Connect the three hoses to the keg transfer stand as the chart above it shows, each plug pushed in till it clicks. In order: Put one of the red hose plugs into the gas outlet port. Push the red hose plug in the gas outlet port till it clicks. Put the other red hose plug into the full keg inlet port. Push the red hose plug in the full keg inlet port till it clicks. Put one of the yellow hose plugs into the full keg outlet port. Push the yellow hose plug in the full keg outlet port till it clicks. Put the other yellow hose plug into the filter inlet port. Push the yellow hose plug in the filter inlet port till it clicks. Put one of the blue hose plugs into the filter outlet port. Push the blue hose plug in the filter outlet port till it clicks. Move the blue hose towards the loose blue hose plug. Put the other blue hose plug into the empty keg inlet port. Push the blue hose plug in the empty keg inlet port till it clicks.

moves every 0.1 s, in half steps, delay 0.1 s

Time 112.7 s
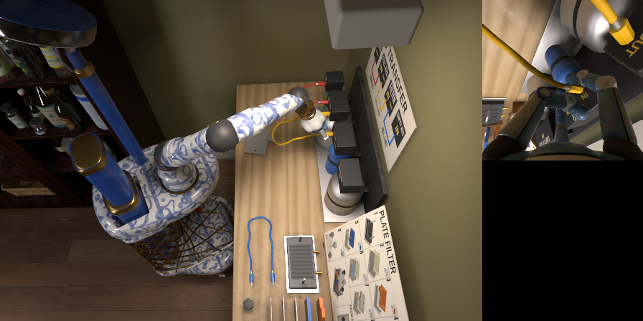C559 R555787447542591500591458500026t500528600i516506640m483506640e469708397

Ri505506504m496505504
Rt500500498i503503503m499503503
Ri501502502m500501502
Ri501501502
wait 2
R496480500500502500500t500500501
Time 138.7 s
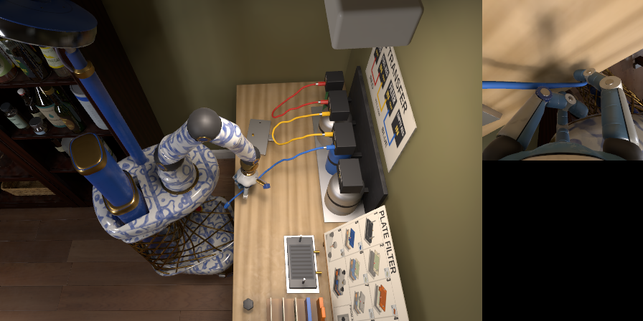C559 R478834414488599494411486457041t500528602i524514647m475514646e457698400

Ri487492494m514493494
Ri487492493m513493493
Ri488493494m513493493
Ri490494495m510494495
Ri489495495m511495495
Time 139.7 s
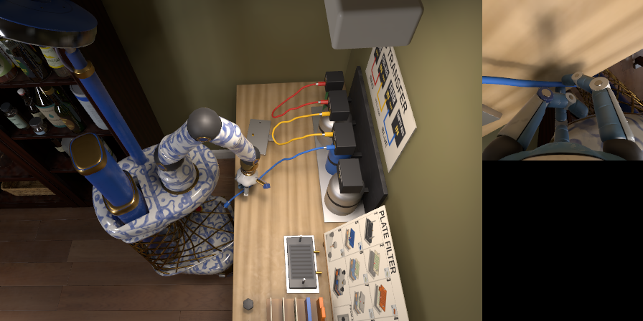C559 R478834414488599494411486457016t500528602i510501641m490501641e457698400

Ri487497493
Rm513498493
Ri486497493m514497493
Rt500500501
Rt500501501
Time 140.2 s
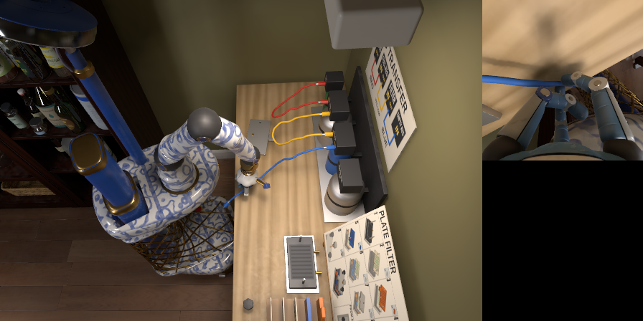C559 R478834414488599494411486457015t500527599i510500641m490500642e457698400

R504494498498496502500t500501502i486498492m514498492
R507484493495492507500t500501502
R511472487493484513500t500500501
R514462483490478517500t500499498i486498492
R518456478488468519500
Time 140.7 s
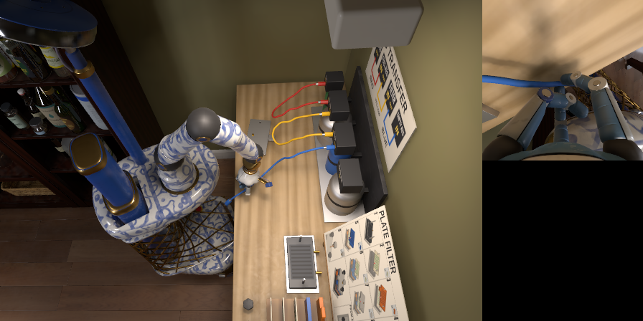C559 R479830412484598490414481452016t500528602i509499642m490500642e456697399

R524456474486456519500
R529466469486448517500
R535480468487444511500
R535496466492442505500
R533506463496442502500t500501501
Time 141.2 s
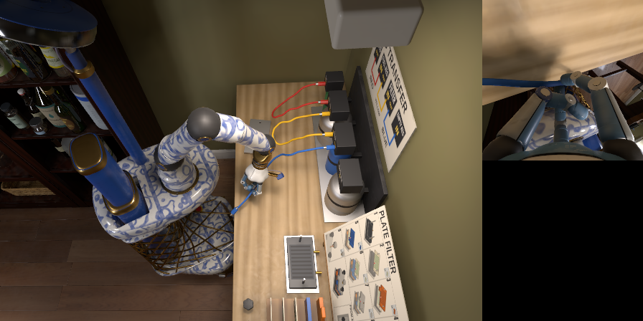C559 R486821404478593470444463426015t500527599i509499642m490499641e457698400

R530520461496442500500t500501502
R531534463498444498500t500501502e516516482
R525546469502454498500
R520552474504466500500t500499498
R512546481504476500500
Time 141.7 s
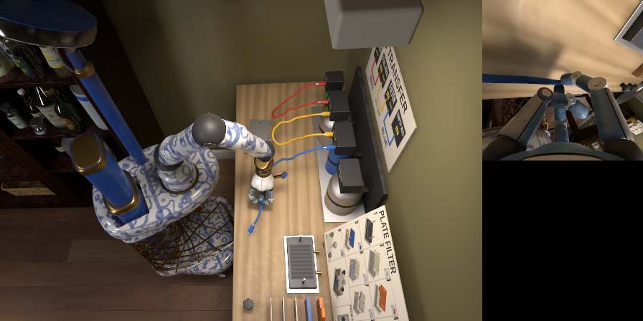C559 R495827394494592462487461409016t500528602i509499642m490499641e461701396

R509534487502484498500
R503520492
hold
hold
Rt500501501i492501498m508502499
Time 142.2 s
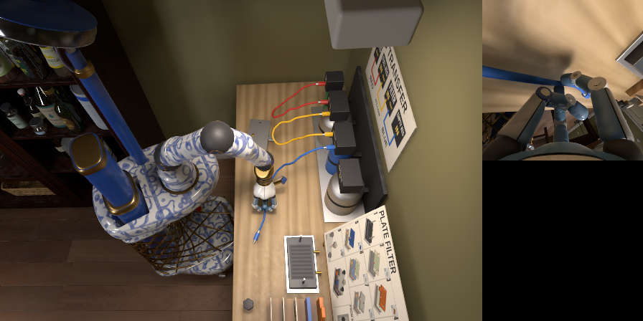C559 R497835391499593462499462407015t500527599i510499642m490499641e465706394

R500500500500498500500t500501502i508510504m492511504
Rt500501502
Ri508508502m493509502
Rt500499498i509507502m491507502
Ri508506502m492505502
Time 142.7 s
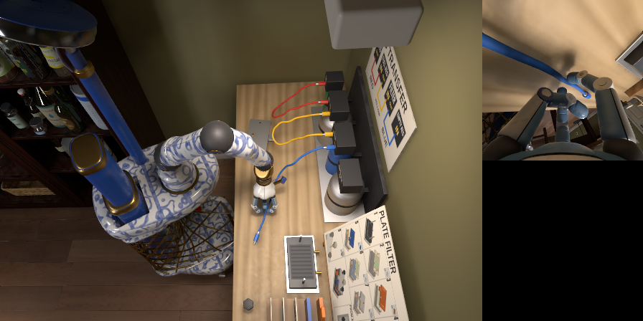C559 R497835391500593462499462407028t500528602i517508645m483509645e465706394

Ri506504501
hold
Rm499501500
Rt500500501
Rt500501501
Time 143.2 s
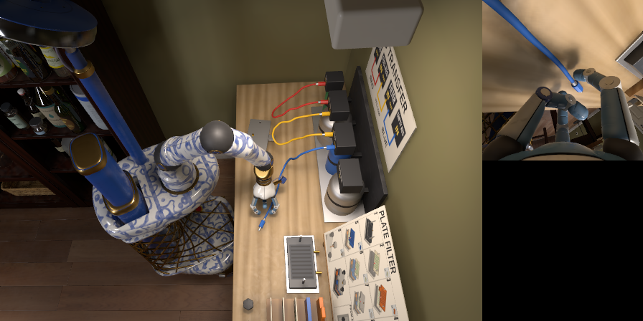C559 R497835391500593462499462407039t500527599i524514647m476514647e465706394

Rt500501502
Rt500501502
hold
Rt500500501
hold
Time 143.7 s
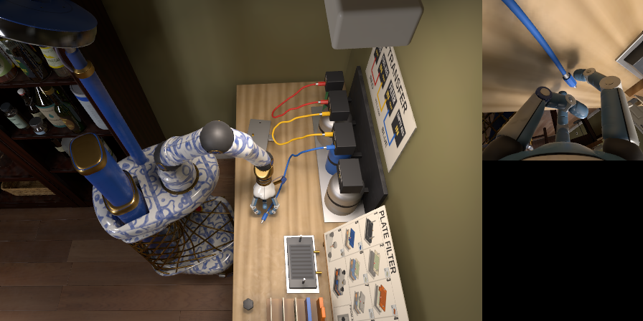C559 R497835391500593462499462407040t500528602i525514647m476514647e465706394

hold
R502500498500510500500
R504502496500520500500
R505502493498530500500
R505502491496540500500
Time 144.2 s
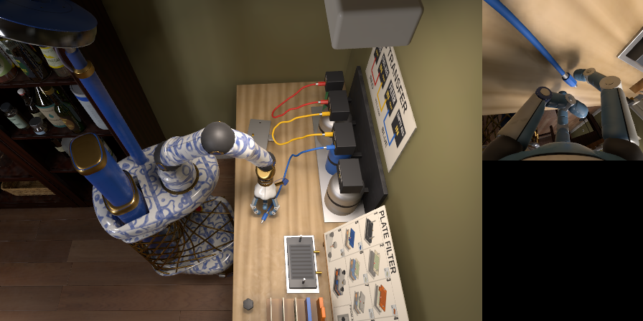C559 R498835390496593463490462408040t500528602i525514647m476514647e466706393

R507502491494544501500
R509504491496544500500
R507508493496534502500
R503512494498522502500
R502516496498512500500
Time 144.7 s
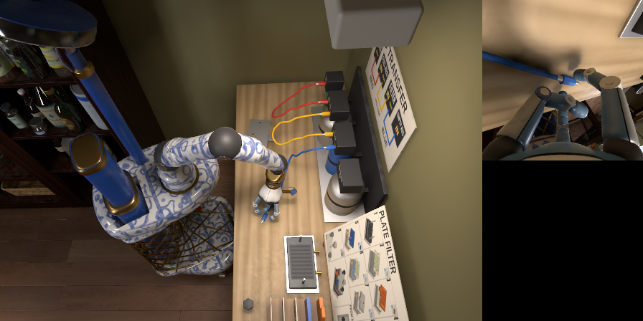C559 R499837388481591463458459419040t500528602i525514647m476514647e471712392

R500518498
R502512500
hold
hold
R498500500
R498498500
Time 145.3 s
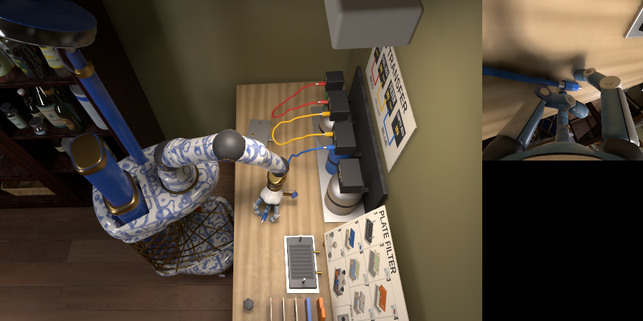C559 R499840387480591463456458421040t500528602i525514647m476514647e473714392

R500484500
R502468500
R502452500
R500444500
R498452500
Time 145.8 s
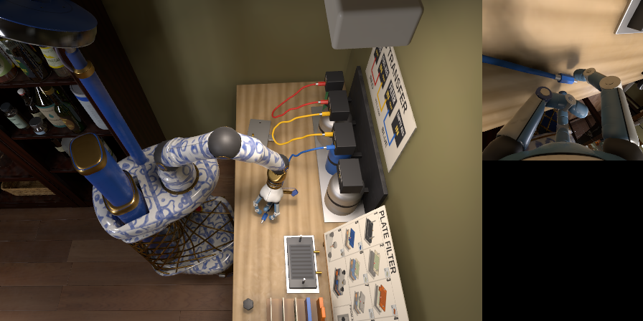C559 R499834387480591463456458420040t500528602i525514647m476514647e469710392

R498468500
R500484500
hold
hold
hold
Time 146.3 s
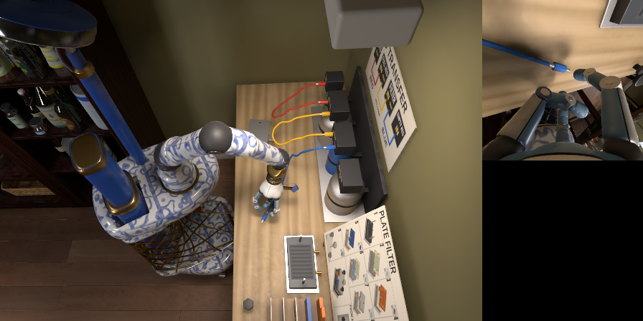C559 R499826387480591463456458420040t500528602i525514647m476514647e464705393

R500484500
R500470500
R494468503
R492476505498500502500
R494498505
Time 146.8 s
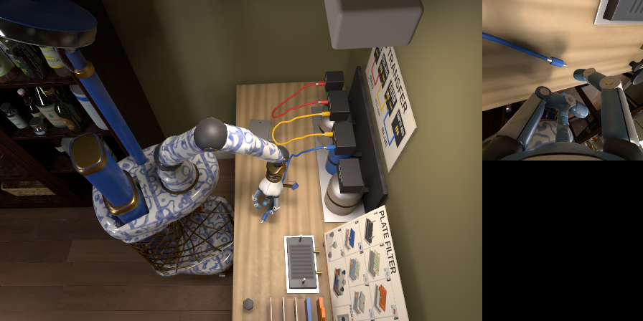C559 R498820388480591463456458421040t500528602i525514647m476514647e461702395

R500516500498500502500
R500516498
hold
hold
hold
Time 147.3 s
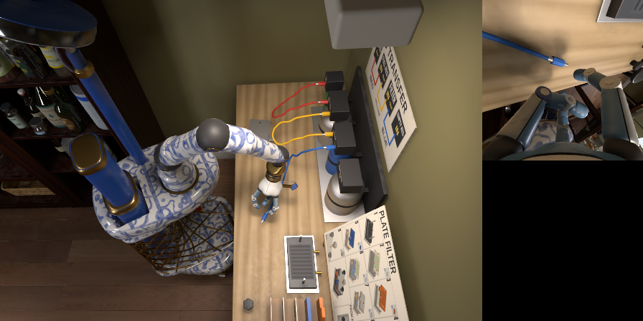C559 R498822388479590462457457421040t500528602i525514647m476514647e463703394

R502518500
R504536500
R506550497e531532487
R506554497500498498500e533536487
R504548498
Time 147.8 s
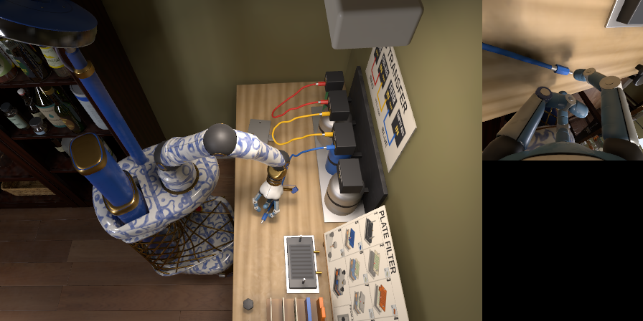C559 R499831388479590462457457421040t500528602i525514647m476514647e467708393

R504538500
R502528500
R498522500
hold
hold
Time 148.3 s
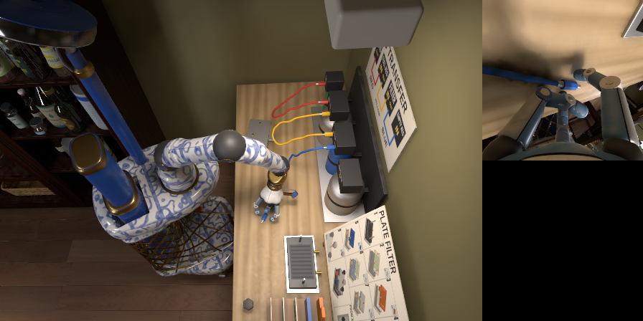C559 R499840387480590462457457421040t500528602i525514647m476514647e473714392

R500500500
hold
Ri492495500m507496500
Ri490494498m511494497
Ri487492494m513492494
Ri487492493m513492493
Ri487493493m512493493
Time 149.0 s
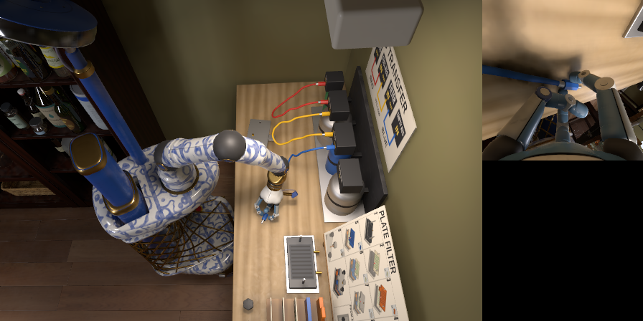C559 R499840387480590462457457421025t500528602i515508644m486508643e473715392

Ri486495492m513495492
Ri486497492m514497492
Ri486499493m514498493
Rt500500499
Rt500500498
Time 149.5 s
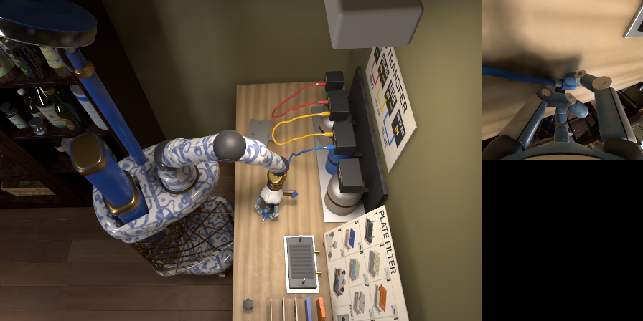C559 R499840387480590462457457421021t500528602i514504642m486503642e473715392

hold
hold
R502488500500494500500
R504474502500484500500
R504456504500474500500
R506440503500466500500
